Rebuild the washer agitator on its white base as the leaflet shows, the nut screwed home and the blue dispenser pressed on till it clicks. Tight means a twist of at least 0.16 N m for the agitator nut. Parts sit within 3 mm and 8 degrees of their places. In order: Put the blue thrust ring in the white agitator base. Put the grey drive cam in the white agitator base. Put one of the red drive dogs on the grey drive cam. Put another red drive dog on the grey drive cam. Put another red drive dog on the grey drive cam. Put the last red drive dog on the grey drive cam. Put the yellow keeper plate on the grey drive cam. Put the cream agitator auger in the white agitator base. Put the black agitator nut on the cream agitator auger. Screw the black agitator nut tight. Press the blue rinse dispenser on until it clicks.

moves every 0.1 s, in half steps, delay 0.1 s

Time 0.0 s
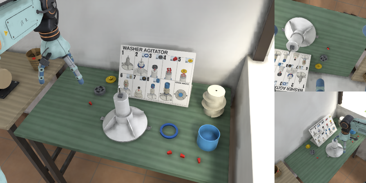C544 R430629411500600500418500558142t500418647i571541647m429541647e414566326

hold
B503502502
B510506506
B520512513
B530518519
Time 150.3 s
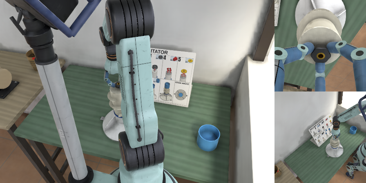C544 R472675444500600500459500409026t500480646i518510646m481511646e495565375

R500498500500506500500
R500498500500544500500m520489489
R500498500500588500500
R500500500500608500500
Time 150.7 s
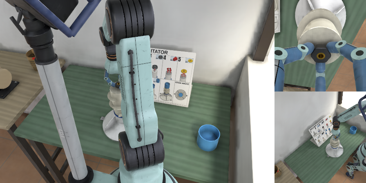C544 R472675443500600500431500428026t500480646i518510646m482511646e495565374

R500500500500614500500
R500498500500616500500
R500500500500614500500
R499500501500616500500
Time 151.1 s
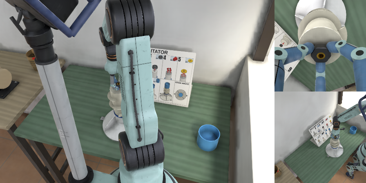C544 R472675443500600500400500506025t500480646i519509646m482511646e495565374

R499498501500616500500i478490488
R500500503500616500500
R500500503500616500500
R500498503500614500500
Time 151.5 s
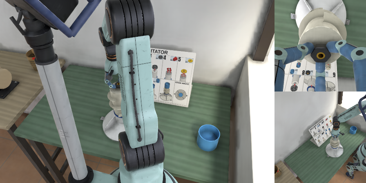C544 R472675443501600500442500581025t500479646i519509646m482510646e495565375

R500498503501614501500
R500500503501614501500
R501498501500614500500
R501498504500616500500i478492488m518489490
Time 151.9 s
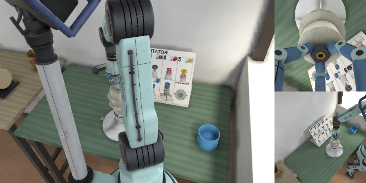C544 R471675443500600500524500597026t500479646i519509646m482510646e495565375

R501500504500616500500
R503498503501614499500
R503498503501614499500
R503500503500614500500
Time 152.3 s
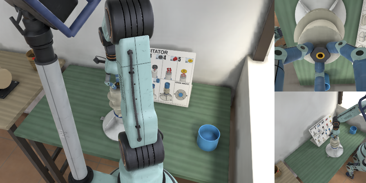C544 R471675443500600499590500544025t500479646i518510646m481509646e495565375

R503500503500616500500
R501498501501614499500
R501498501501614499500i480490489m520491489
R503498500500614500500
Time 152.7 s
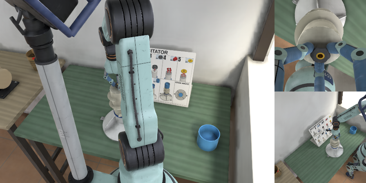C544 R471675443500600499591500459025t500479646i517510646m481509646e495565375

R503498500500608500500
R503500500501570499500
R503498500501526499500
hold
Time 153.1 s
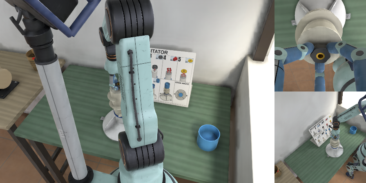C544 R471675443500600500557500418026t500479646i518510646m481510646e495565375

hold
Rt500509496i488494495m512495495
Rt500501500i499499500m501499500
Rt500498500i502501500m498501500
Rt500496500i503502500m497502500
Rt500491500i509505500m493505500
Rt500488500i510506500m490507500
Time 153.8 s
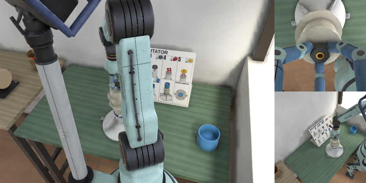C544 R472675444500600500557500418032t500476646i520511646m478511646e495565375

Rt500492500m493505500
Rt500496500
hold
hold
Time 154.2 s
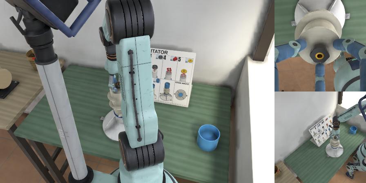C544 R472675444500600500558500418052t500466646i529517646m470517646e495565375

R500500500500478500500
R500500500500434500500
R500500500500400500500
R500500500500388500500
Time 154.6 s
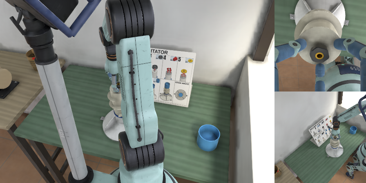C544 R472675444500600500587500451052t500466646i529517646m470517646e495565375

R500500500499386501500
R500500500499386501500
R500500500500386500500
R500500500500386500500
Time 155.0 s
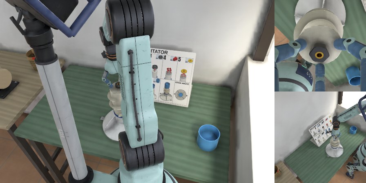C544 R472675443500600500594500535052t500466646i529517646m470517646e495565375

R500500500500384500500
R500500500500386500500
R500498500500386500500
R501498499500386500500
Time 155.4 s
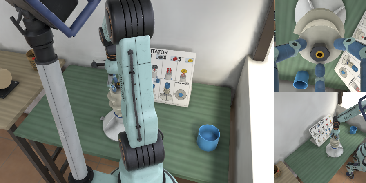C544 R472675443500600500533500594052t500466646i529517646m470517646e495565375

R501500499500386500500
R500500500500388500500
R500500500500388500500
R500500500500384500500
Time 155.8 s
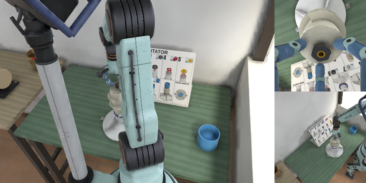C544 R472675443500600501449500586052t500466646i529517646m470517646e495565374

R500500500499386499500
R499500499499386499500
R499500499500384500500
R500500500500386500500
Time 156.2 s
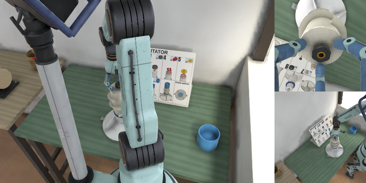C544 R472675443500600500401500516052t500466646i529517646m470517646e495565374

R500500500500386500500
R499500501500386500500
R500500500500384500500
R500500500500384500500
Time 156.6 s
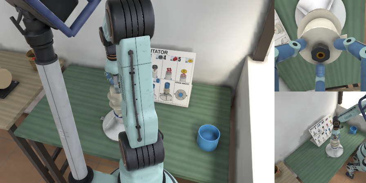C544 R472675443500600500424500435052t500466646i529517646m470517646e495565374

R500500500500408500500
R500500500500454500500
R500500500500486500500
hold
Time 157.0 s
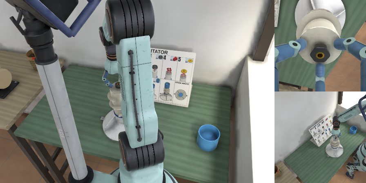C544 R472675443500600500458500409052t500466646i529517646m470517646e495565374

hold
Rt500504500i496498500m504498500
hold
Rt500504500m504498500
Rt500504500i496498500m504498500
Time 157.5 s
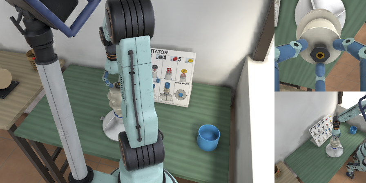C544 R472675443500600500458500409045t500469646i526515646m473515646e495565374

Rt500504500i496498500m504498500
Rt500504500m504498500
Rt500504500i496498500m504498500
Rt500504500i496498500m504498500
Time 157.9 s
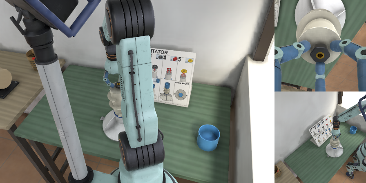C544 R472675443500600500458500409036t500474646i523513646m477513646e495565374

Rt500504500i496498500m504498500
Rt500504500i496498500m504498500
Rt500504500i496498500m499500500
Rt500501500i497498499m503498499
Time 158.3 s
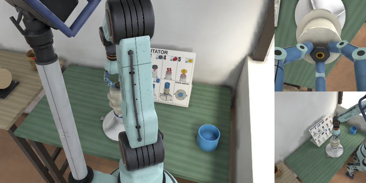C544 R472675443500600500458500409029t500478647i519511647m480512647e495565374

Rt500508497i489494495m512493495
Rt500511495i485491492m517490492
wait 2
R500500500500522500500i486493493
R500500500500568500500
R501500501500602500500i485493493
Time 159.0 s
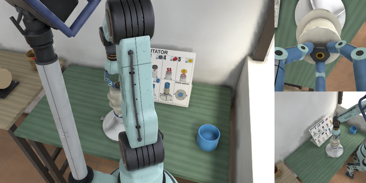C544 R472675443500600500446500416026t500479646i518510646m481511646e495565374

R501500501500614500500t500511495i484493492m516490492
R500500500500616500500t500513494i482491490m518488490
R500500500500614500500t500514493i480490489m520487488
R501500501500614500500t500515493i479490488
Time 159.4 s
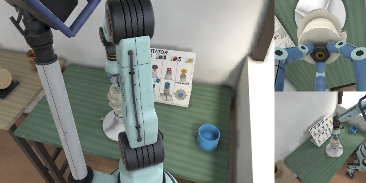C544 R472675443500600500401500486026t500480646i518510646m482511646e495565374

R501500501500614500500
R501500501500616500500
R501500501500616500500
R501500501500616500500
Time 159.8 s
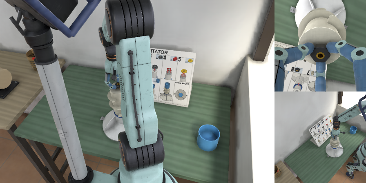C544 R471675443500600500425500567025t500480646i518510646m482511646e495565374

R503500503500614500500
R503500503500614500500i478492488m520486488
R504500502500614500500
R504500502500616500500
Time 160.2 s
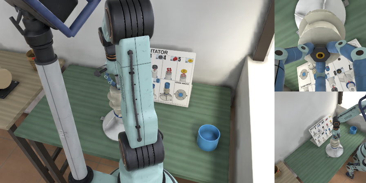C544 R471675443500600500504500600025t500480646i518509646m482511646e495565375

R503500500500614500500
R503500500500616500500
R503500500500614500500
R504500499500614500500
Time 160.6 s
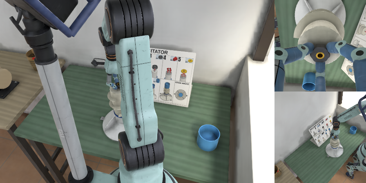C544 R471675443500600500579500562025t500480646i518510646m482511646e495565375

R504500499500616500500
R504500499500614500500
R503500497500614500500
R503500497500616500500
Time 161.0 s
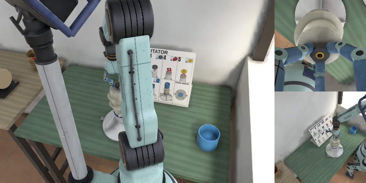C544 R472675444500600500598500479025t500479646i518509646m481510646e495565375

R501500499500616500500
R501500499500594500500i479493489
R501500499499546499500
R501500499499512499500
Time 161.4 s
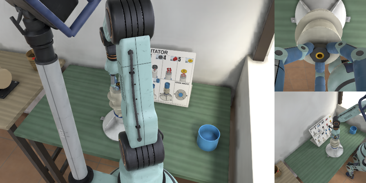C544 R472675443499600500558501419025t500480646i517510646m481510646e495565375

hold
R500500497500500500500
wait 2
Rt500509496i488496495m512493494
Rt500501500i499500500m501499500
Rt500498500i502501500m498501500
Rt500496500i503502500m497502500
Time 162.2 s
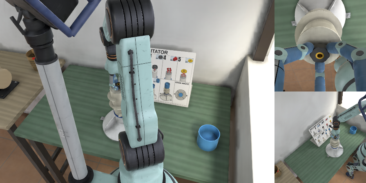C544 R472675443500600500556500417027t500478646i518510646m480510647e495565375

Rt500491500i508505500m492505500
R500500500t500488500i511507500m491506500
Ri509505500
Rt500496500i505503500
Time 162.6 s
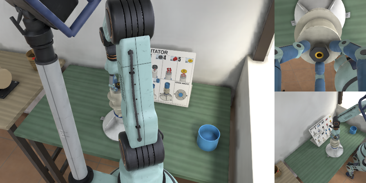C544 R472675443500600500557500418047t500468646i527515646m473515646e495565375

hold
hold
R500500500500478500500
R500500500500432500500
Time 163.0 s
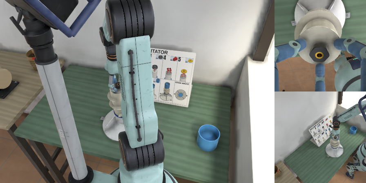C544 R472675443500600500562500422052t500466646i530517646m470517646e495565375

R500500500500398500500
R500500500500388500500
R500500500500388500500
R500500500500386500500
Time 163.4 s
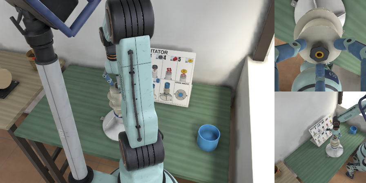C544 R472675443500600500600500491052t500466646i530517646m470517646e495565375

R500500500500386500500
R500500500500384500500
R501500501499384501500
R501500501499386501500
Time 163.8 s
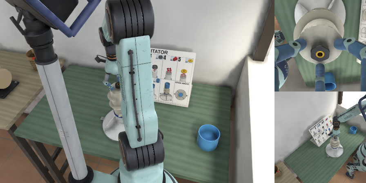C544 R472675443500600500571500571052t500466646i530517646m470517646e495565375

R500500500500386500500
R500500500500384500500
R500500500500384500500
R500500500500388500500
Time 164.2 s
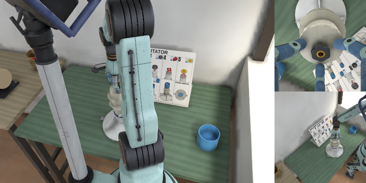C544 R472675443500600500490500600052t500466646i530517646m470517646e495565375

R500500500500388500500
R500500500500386500500
R500500500500386500500
R500500500500386500500
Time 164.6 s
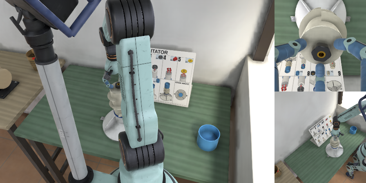C544 R472675443500600500418500557052t500466646i530517646m470517646e495565374

R500500500500386500500
R500500500500384500500
R500500500500386500500
R500500500500388500500
